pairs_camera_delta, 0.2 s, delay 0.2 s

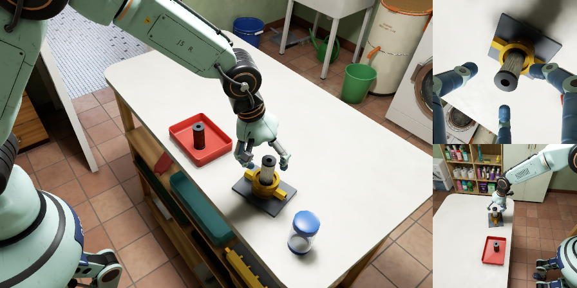R 122 31 783, 33 64 70, -65 -38 66, 75, tips 0 -47 147, 38 22 147, -40 22 147. Camera 720, -1 -70 -71

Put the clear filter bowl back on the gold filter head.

position x=+29 y=+22 z=-63 rotation rx=-3.2 ry=-12.0 rz=-1.2 grip=+9 thumb thumb_x=+0 thumb_y=-3 thumb_z=+0 index index_x=+6 index_y=+3 index_z=+0 middle middle_x=-3 middle_y=+3 middle_z=+0
